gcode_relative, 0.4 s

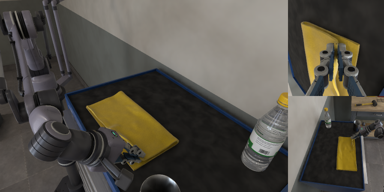R 511 -315 32, 45 54 -71, -45 -54 -71, 4. Camera 584 -611 424, -16 81 -56, 98 20 2

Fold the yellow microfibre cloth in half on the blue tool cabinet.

G91 G1 X4.7 Y5.6 Z7.1 A0.0 B0.0 C0.0 S26.3
